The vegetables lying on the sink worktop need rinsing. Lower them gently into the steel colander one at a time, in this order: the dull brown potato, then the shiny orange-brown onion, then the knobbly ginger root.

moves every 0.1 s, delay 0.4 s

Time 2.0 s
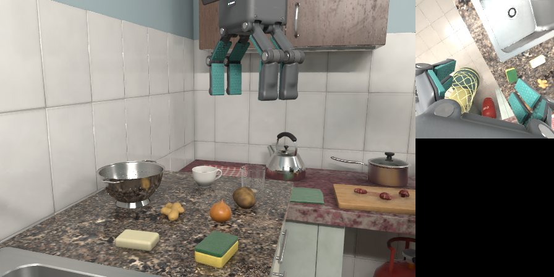C510 R514504364500600500454500589112e612407421

hold
R501502505500499500500
R502505512500497500496
R503510524500494500500
R504515535500492500500
R505519543500490500500
R505520547500489500491
R505521549500489500500
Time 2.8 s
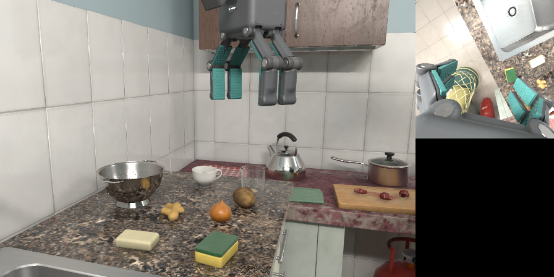C510 R514506368500600500451500587108e612406423

R506521548500489500500
R506521548501488500500
R506521548501488500500
R505522548501489500500e505499514
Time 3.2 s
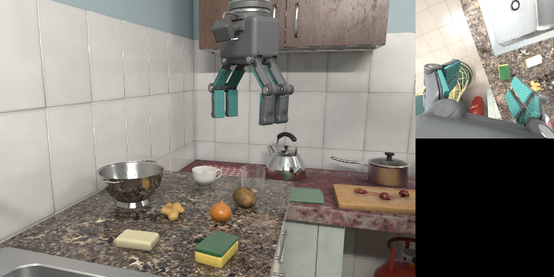C510 R516514387500600499438500579099e611405437

R505522548500489500500e513495486
R506521546501489500500e512495479
R506521546501489500500e506498488
R505522549501489500500e500500499
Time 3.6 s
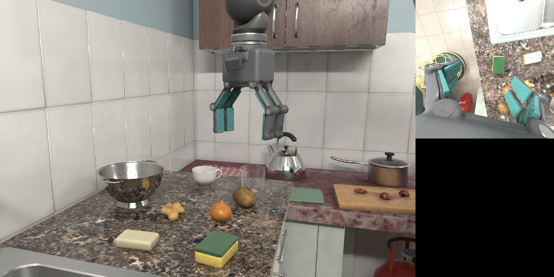C510 R518524408500600499425500566099e610405454

R504523550501489500500e497501508
R505522548501488500500e494502513
R506522546501488501500e493503516
R506523546501489501500e492504519
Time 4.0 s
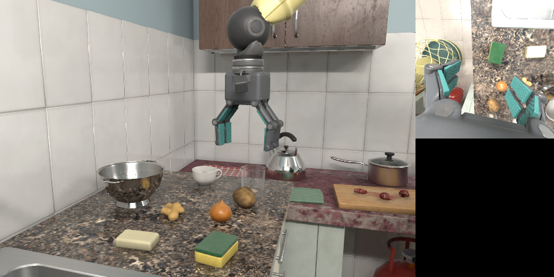C510 R520534429500600499415501553099e614404451

R505523547501489500500e490506521
R505524547501489500500e489507523
R505524547501489500500e489509525
R505524546501489500500e489510526
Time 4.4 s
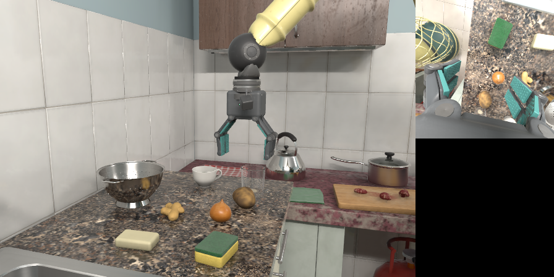C510 R522544450500600499407500537099e611405458

R505525546501488500500e488511527
R504525544501489500500e488511527
R504525542501490500500e486511519
R503524536501491501500e482510505
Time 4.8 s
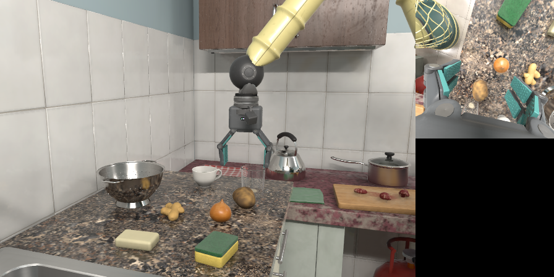C510 R524555471500600499402500520099e607408469

R503521528501492501500e481508496
R502517519501494500500e483507494
R501512511501496500500e486505495
R500507505e491503496
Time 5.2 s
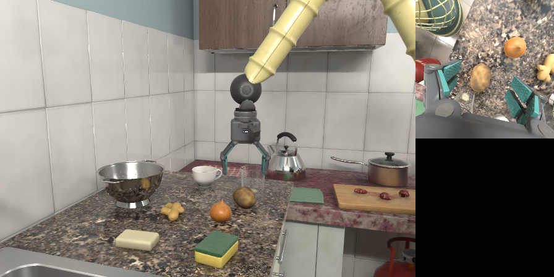C510 R526566490500600499400501504099e602414481

Re496501497
R501500499
hold
hold
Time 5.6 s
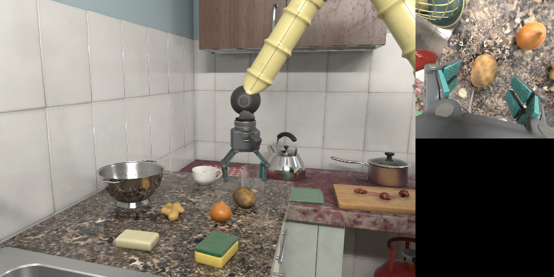C510 R527573497500600500400500496099e595417481

hold
hold
R500499499
hold
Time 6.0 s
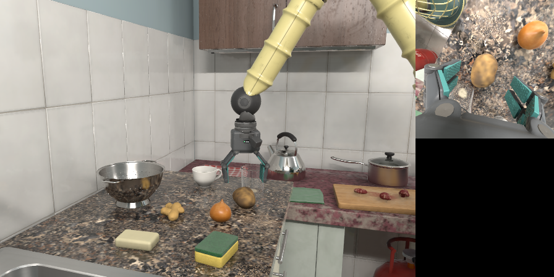C510 R527574497500600500400500496099e594417480

hold
R500500500
R500505500
R501511500500500500489
R501518500
R501522500
R501521500
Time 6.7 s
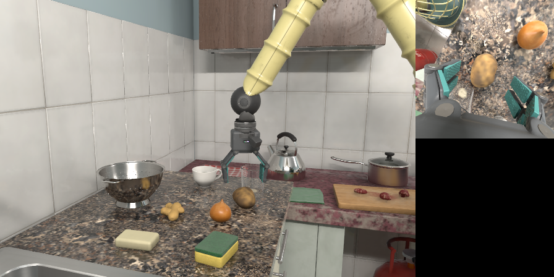C510 R527574497500600500400500496099e594417480

R501516500
R501511500
R501507500
R500503500
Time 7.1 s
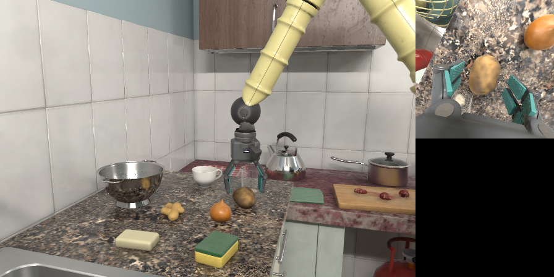C510 R527582497500600500400500496088e588421482

hold
hold
hold
R501500499500500500468
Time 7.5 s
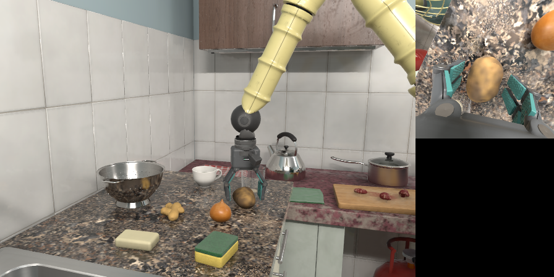C510 R527587498500600500400500496088e584424483

hold
hold
hold
hold
hold
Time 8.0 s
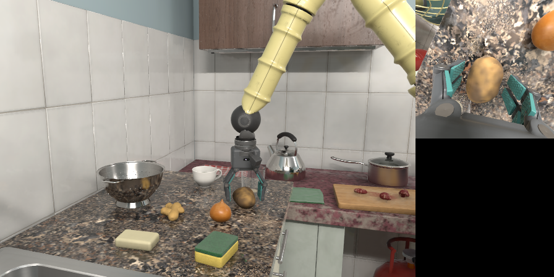C510 R527587497500600500400500496082e584424483

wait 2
R500493500
R500486500
R501478499
R501474499
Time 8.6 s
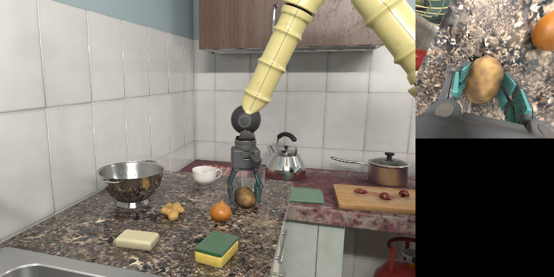C510 R527587497500600500400500496065e584424483

R501478499
R500485500e509493494
R499493500
R499497499
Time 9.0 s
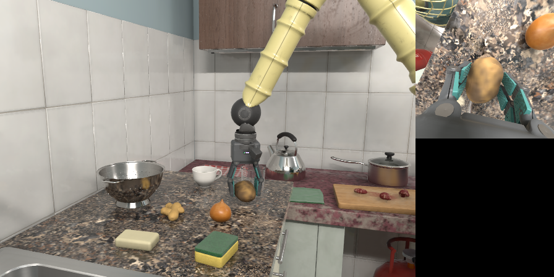C510 R527581497500600500400500496065e588421483

hold
hold
hold
R497493500500501501500
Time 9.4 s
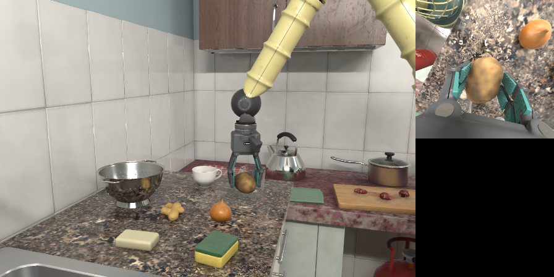C510 R527575497500600500400500496065e593418481

R491486501501503502500
R480480502501507503500
R468479502502509504500
R457480503502511505500
R452483504502511505500
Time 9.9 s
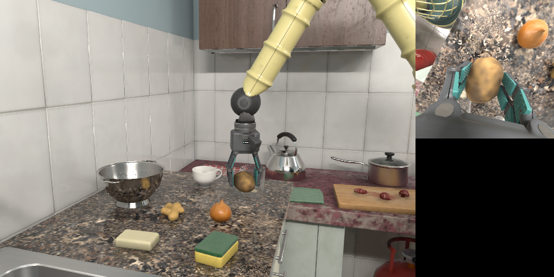C510 R526574498499600500400499497065e594417480

R451485504502512506500
R449486504502512507500
R449488504502512506500e475511481
R450489504502511506500e474513480
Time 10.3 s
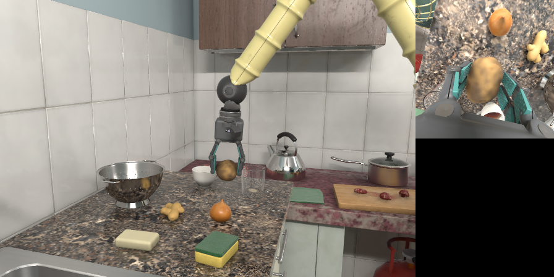C510 R511565499494600503401493511065e592417475

R450491504502511506500
R453492504502511506500
R456493504502510506500
R459494503502510506500
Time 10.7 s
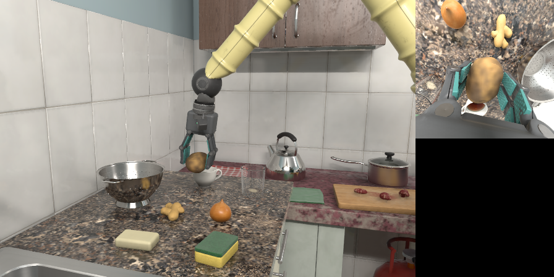C510 R492560501488599507405486527065e582421468

R462495503502509505500
R464496503502508504500
R467497503502507504500
R470497502501507504500
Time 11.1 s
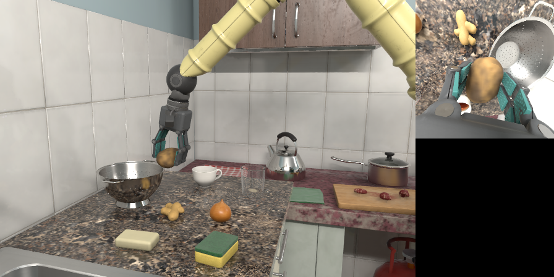C510 R469557503481597512412478543065e571428461

R474498502501507504500
R477499502501506504500
R480500501501504503500e486514490
R482500501501504502500e487514490
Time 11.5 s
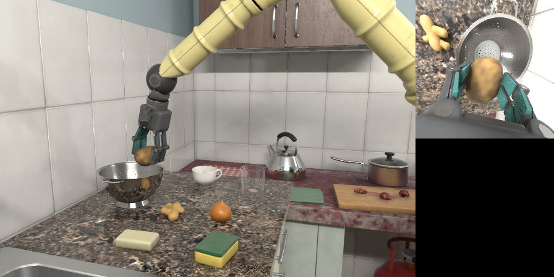C510 R453556504478596517420472553065e562435455

R485501501501503502500
R489502500501503502500
R494503500
R496503499501502501500
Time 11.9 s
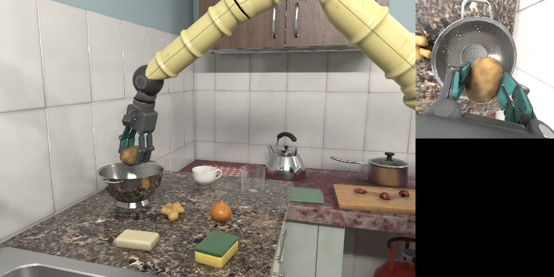C510 R443556505475595520425468559065e555442452

R498501499500501501500
hold
hold
hold
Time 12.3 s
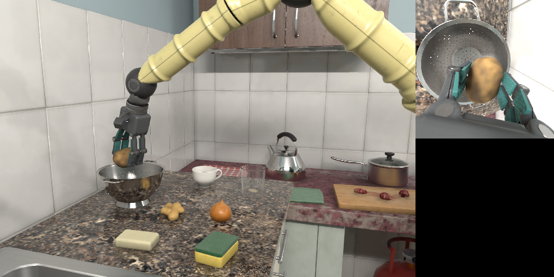C510 R439558505475594522428466561065e551446450

hold
hold
R502498500
hold
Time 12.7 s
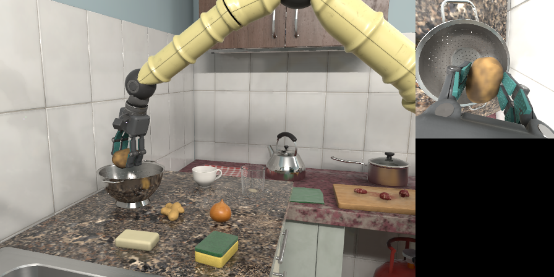C510 R438558505474594522429466562065e551447450

hold
hold
R500505500
R500512501
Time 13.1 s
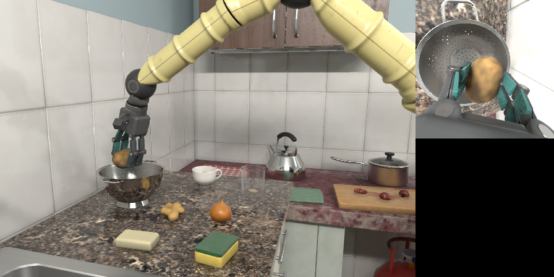C510 R438558505474594522429466562065e551447450

R500522502
R500528502
R500530502
R500527501
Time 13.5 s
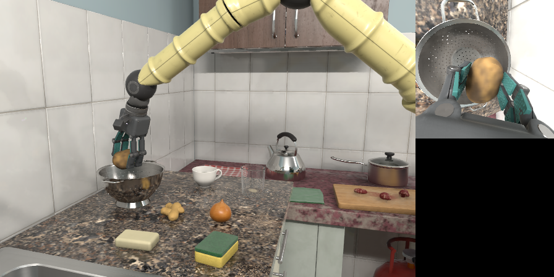C510 R438560505474594522429466562065e551447450

R501523500
R502518499
R502513499
R501510500
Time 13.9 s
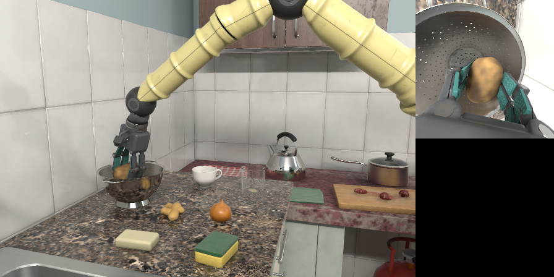C510 R438572507474594522429466562065e547452452

R501506499
R501504499
hold
hold
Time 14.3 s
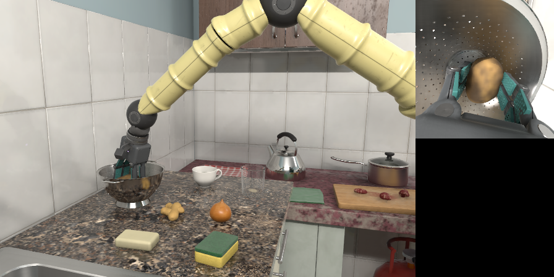C510 R438580507474594522429466562065e544457453

hold
R500500499500500500514
R500500499501500500511
hold
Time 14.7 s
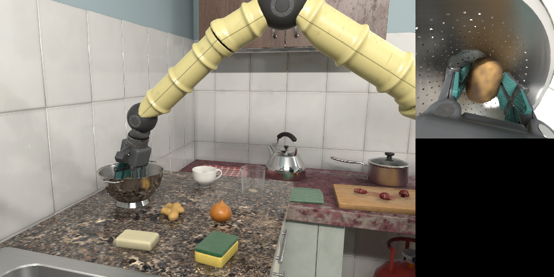C510 R438582507474594522429466562065e543458453

R501499499500500500500
R501499500
hold
hold
hold
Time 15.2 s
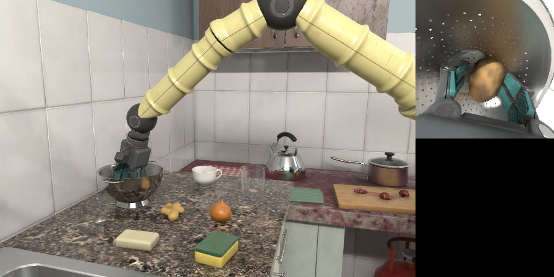C510 R438582506474594523429466561076e543458452

hold
R502493498
R504486497
R506477495e509486491
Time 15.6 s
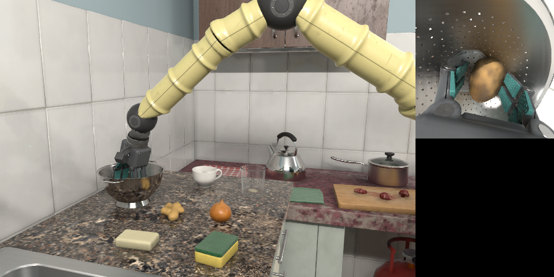C510 R438582507474594522429466562076e543458453

R509470493
R511462492500501500500
R515457491499503499500
R526461486497508498500
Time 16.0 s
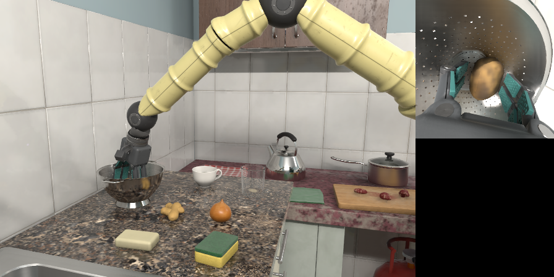C510 R438579506474594522429466562076e544456452

R536470480495513497500
R542481476494516497500
R545489475494517497506
R547497474493517496500e521482473
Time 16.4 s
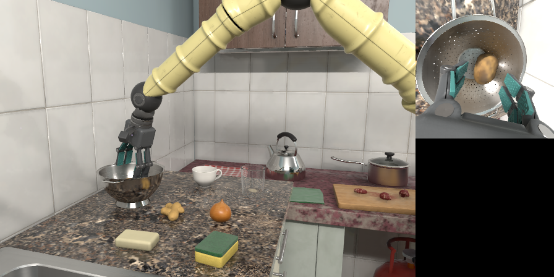C510 R443564503474594522430466563076e551446448

R548503473493516496500
R547507473493516496500
R546510474493516496507
R546513475494516496500
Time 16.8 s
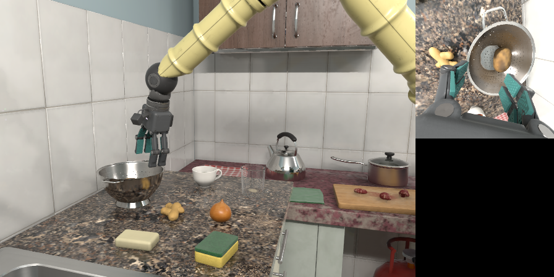C510 R460555493482596519445474579078e562434438

R545517475494516496500e512494483
R542520476493516496500e509496486
R538520478494515496500e506497492
R532521483495513497500e502499497
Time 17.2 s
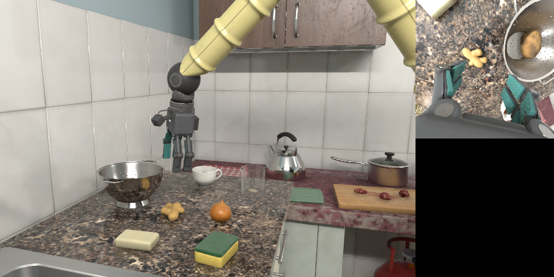C510 R480557482490599512464485592090e571428429

R523520487495510498500e498501500
R514517491496507498500e495503502
R507512496498504498500e495504503
R503506499499502499500
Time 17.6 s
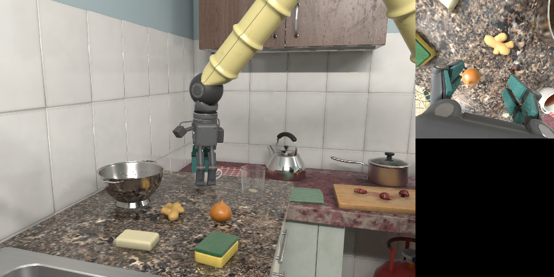C510 R499565472497600505486494599089e576425423

hold
hold
hold
hold
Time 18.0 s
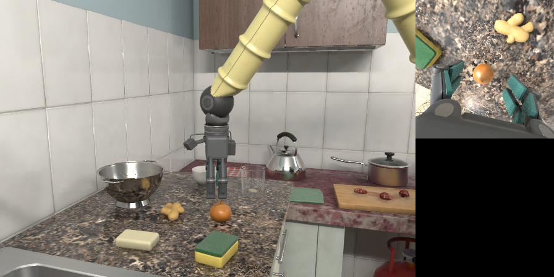C510 R505573468500600500497500600089e574426423

R501500500
R501503500
R500509499
R500515499500500500490
R500521500
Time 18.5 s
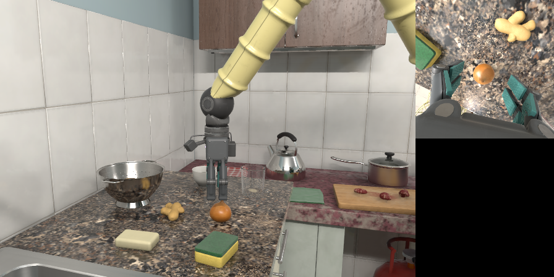C510 R505573468500600500498500600089e574426424

R500522500
R500519500
R500514500
R501509499
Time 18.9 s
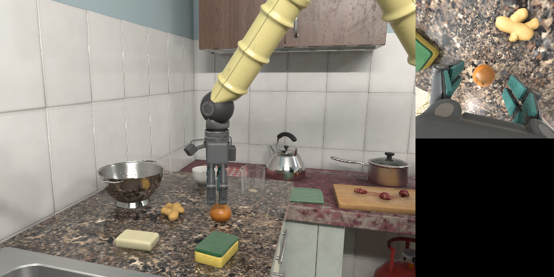C510 R506576468500600500498500600089e572428425

R501505499
R501502500
hold
hold
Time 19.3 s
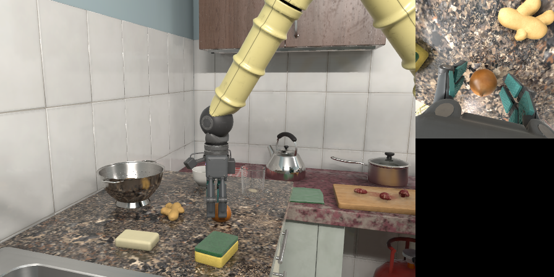C510 R505585468500600500498500600079e567432428

hold
R500499499500500500470
hold
hold
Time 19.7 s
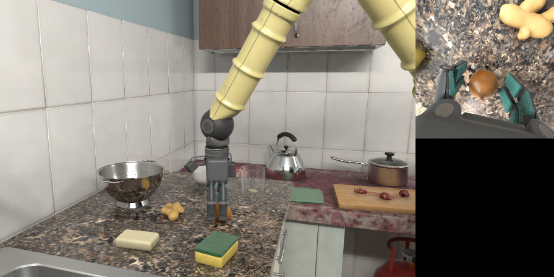C510 R506587468500600500498500600079e566432429

R500500500
hold
R500500500500500500492
hold
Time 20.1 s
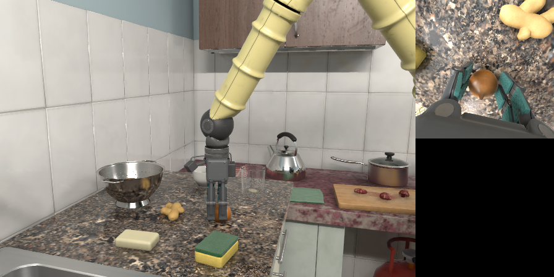C510 R506587468500600500498500600057e566432429

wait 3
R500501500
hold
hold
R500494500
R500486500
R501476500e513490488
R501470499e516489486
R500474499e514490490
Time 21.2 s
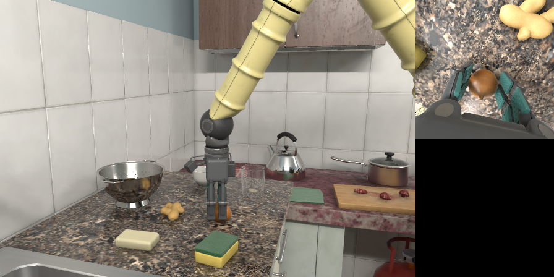C510 R505586468500600500498500600056e566432429

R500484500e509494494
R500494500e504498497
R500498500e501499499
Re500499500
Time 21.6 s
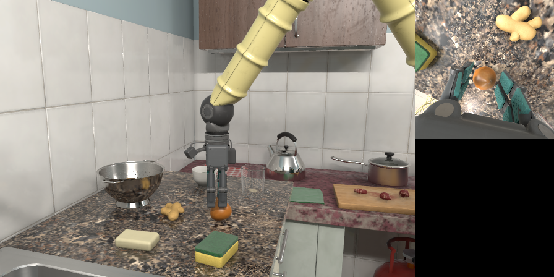C510 R505576468500600500498500600058e571428425

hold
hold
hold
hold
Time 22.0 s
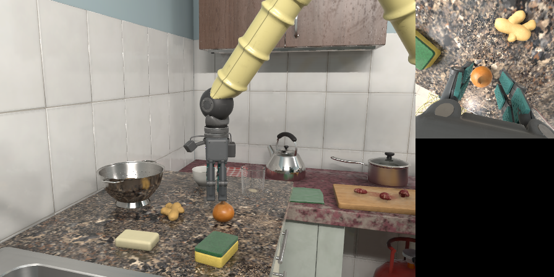C510 R505573468500600500498500600058e574427424

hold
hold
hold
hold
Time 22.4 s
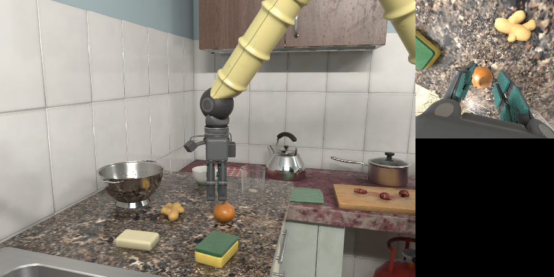C510 R505573468500600500498500600049e574427424

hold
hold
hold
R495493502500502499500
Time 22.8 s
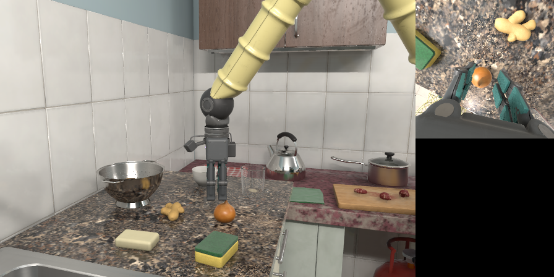C510 R505573468500600500498500600049e574427424

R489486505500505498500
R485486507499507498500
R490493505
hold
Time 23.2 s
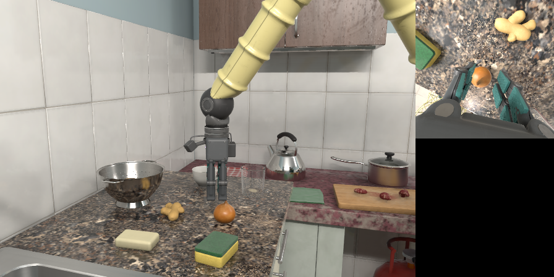C510 R505573468500600500499500600049e574427424

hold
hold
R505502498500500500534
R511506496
